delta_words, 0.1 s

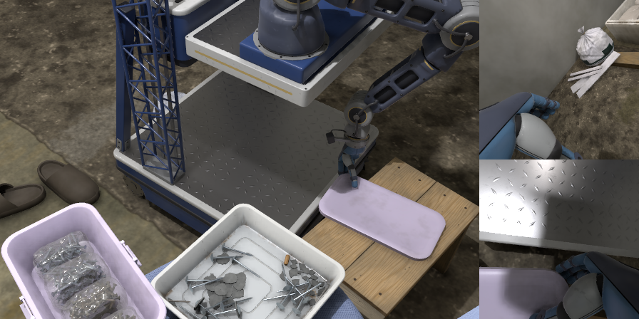R 295 1060 956, 10 70 -71, -13 72 68, 66, tips 13 -1 105, 18 78 106, 3 77 105, -10 78 102. L 705 527 1016, 0 100 0, -80 0 60, 81, tips 13 10 103, 18 -89 104, 3 -89 105, -11 -90 102. Camera 1321, 0 71 70, 100 0 0

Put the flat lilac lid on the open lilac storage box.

R left 2 up 2 tipnear 8 cw 4 close 3t501500500i500496500m500495500r500495500 L right 0 tipaway 0
